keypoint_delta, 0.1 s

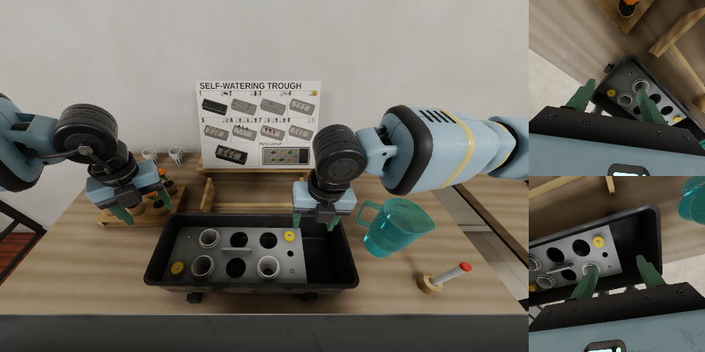R 113 398 231, 0 100 -1, 100 0 -6, 67. L -264 371 249, 0 100 0, 87 0 48, 74. Base. Head 0 46. Camera 1412, 0 72 70, 100 0 0

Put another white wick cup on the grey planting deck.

R542492523496500503504500497 L500500500 B500500500
